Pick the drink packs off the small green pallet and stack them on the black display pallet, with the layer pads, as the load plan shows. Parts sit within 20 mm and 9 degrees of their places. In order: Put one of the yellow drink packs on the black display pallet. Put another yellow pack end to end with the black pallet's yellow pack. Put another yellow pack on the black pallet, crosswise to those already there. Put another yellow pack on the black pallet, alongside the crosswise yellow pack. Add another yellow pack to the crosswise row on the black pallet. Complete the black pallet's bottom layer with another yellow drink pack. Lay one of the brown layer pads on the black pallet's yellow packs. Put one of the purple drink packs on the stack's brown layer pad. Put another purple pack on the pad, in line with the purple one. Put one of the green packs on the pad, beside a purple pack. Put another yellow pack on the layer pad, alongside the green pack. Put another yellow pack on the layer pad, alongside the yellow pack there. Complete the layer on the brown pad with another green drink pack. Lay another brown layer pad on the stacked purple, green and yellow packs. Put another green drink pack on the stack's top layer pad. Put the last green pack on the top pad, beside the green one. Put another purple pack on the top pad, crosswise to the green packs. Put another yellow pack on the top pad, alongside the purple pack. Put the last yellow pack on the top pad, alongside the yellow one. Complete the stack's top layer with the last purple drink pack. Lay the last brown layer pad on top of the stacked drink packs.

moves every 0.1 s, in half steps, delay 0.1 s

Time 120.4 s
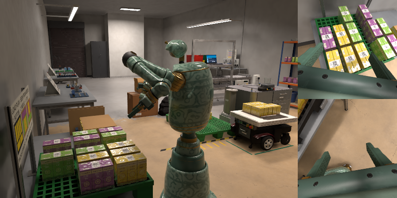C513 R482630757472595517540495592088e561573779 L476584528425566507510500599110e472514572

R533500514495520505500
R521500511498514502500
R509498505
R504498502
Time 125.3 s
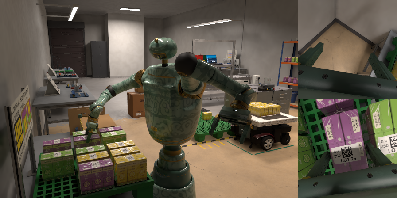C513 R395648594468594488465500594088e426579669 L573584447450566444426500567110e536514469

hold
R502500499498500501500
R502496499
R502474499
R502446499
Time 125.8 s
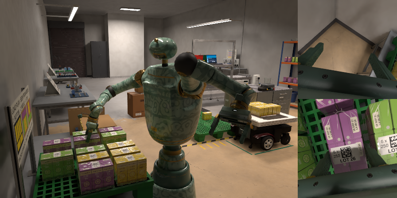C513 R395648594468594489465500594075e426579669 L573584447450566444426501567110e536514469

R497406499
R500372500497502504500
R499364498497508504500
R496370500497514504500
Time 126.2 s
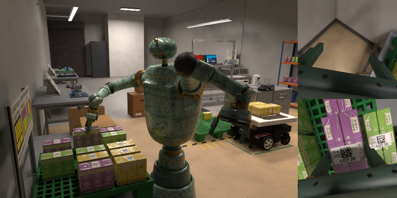C513 R395629595470595490466499594075e424573671 L573584447450566444426501567110e536514469

R492380511497518504500
R487384530497522504500
R479404560496526505500
R469426584497528504500
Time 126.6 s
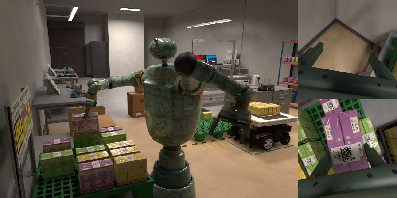C513 R393607599468595494480499598075e422564672 L573584447450566444426501567110e536514469

R463450601500532504500
R461466607500536504500
R463482606499538503500
R464490603501538502500
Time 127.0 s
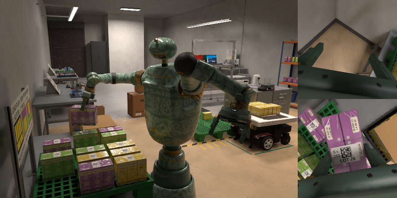C513 R385600620467594501504500600075e430556685 L573584447450566444426501567110e536514469

R468498598501538502500
R471502595501538502500
R473506591501538502500
R472508589501540502500
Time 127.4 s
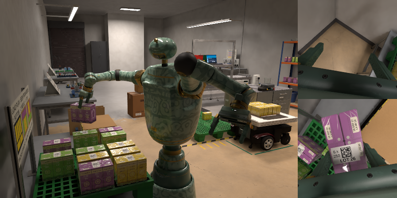C513 R378603641468594511532500595075e438550693 L573584447450566444426501567110e536514469

R473510586501540502500
R474510588503538501500
R473510591502538499500
R472510594500538500500
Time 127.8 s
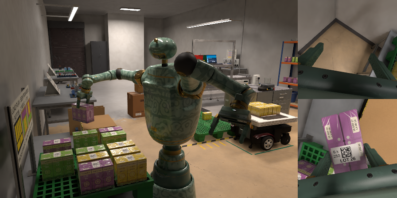C513 R371608660473594520559500581075e441548696 L573584447450566444426501567110e536514469

R473508598501536502500
R471508604503536501500
R473506607503534501500
R472504605501532502500
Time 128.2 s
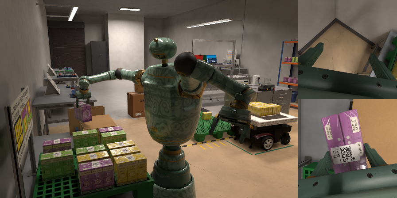C513 R364612682480594526578500562075e441548696 L573584447450566444426501567110e536514469

R474500609503530501500
R477502607503526501500
R483502597503520501500
R491500581503516501500
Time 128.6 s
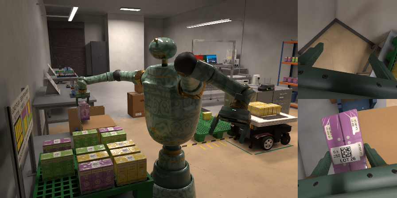C513 R358616705485594530590500545075e439551694 L572584447450566444426501567110e536514469

R497496559503512501500
R501492538503508501500
R504490516
R504488503501502502500
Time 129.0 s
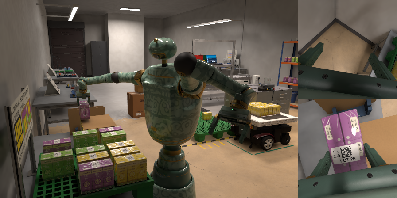C513 R357617717488594532593500537075e435554691 L572584447450566444426501567110e536514469

hold
hold
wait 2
R505486497
R506484494
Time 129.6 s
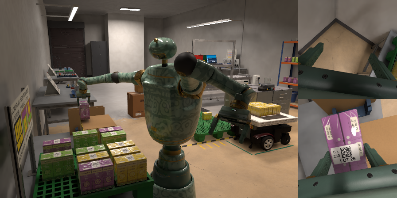C513 R357618717487594532593500537075e435555691 L573584447450566444426501567110e536514469

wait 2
R503488498
hold
R503494498
R503506498
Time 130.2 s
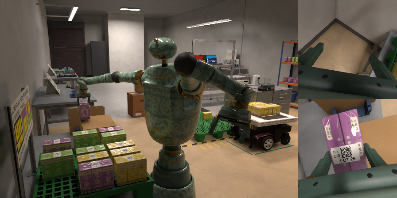C513 R357617717487594532593500537075e436554691 L572584447450566444426501567110e536514469

R503516498
R503516498
R503512498
R505508497
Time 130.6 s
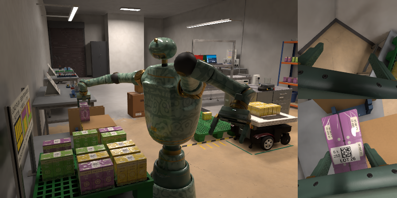C513 R357622717487594532593500537075e435556690 L572584447450566444426501567110e536514469

R504510500502500499510
R503512501500500500506
R502510499
hold
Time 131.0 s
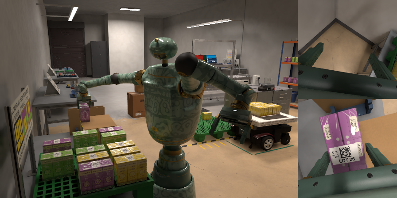C513 R358625717487594532593500536081e434557689 L573584447450566444426500567110e536514469

hold
hold
hold
hold
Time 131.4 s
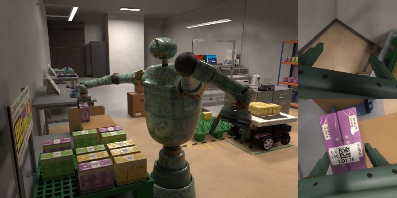C513 R358625717487594532593500537081e435557690 L573584447450566444426500567110e536514469

hold
hold
R498500501
hold
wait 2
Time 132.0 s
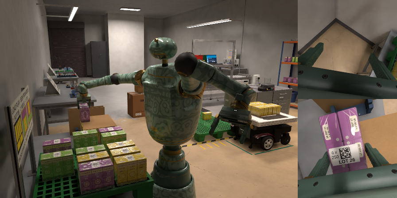C513 R357625717487594532593500537081e434558689 L573584447450566444426500567110e536514469

R500476500
R502450495
R507436468
R515436437
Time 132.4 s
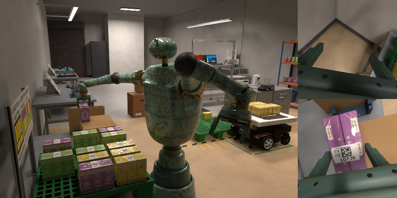C513 R357620717487594532593500537081e435555691 L573584447450566444426501567110e536514469

R520450413
R524466399500498500500
R524478395499494498500
R524484392499490498503
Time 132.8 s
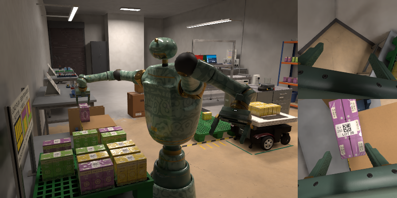C513 R361610700486594532593501537081e439550694 L573584447450566444426501567110e536514469

R526490391499486498500
R531496391499482498500
R532500390499480498500
R533506392499480498500
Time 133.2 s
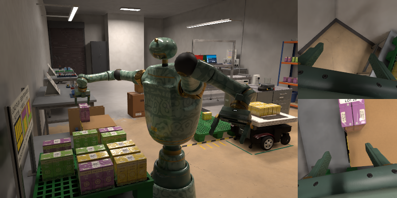C513 R366607677484594531589500546084e439550694 L573584447450566444426501567110e536514469

R533512392499478498500
R534514394499476498500
R535516395499474498500
R535518395498472501503
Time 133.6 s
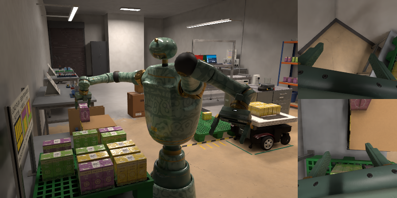C513 R373609654479594528580500560084e435554690 L573584447450566444426501567110e536514469

R538522396498470501500
R539522398499468498500e471528461
R539522398499466498500e469528453
R538520396500466500500e469528449
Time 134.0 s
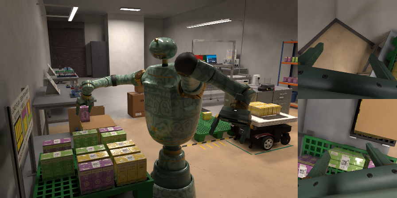C513 R381614632474594523565500576087e429561683 L573584447450566444426501567110e536514469

R541518397500466500500e467520445
R541518394500464500500e465506442
R542516396499462498500e465498435
R542514396497462499500e467492429
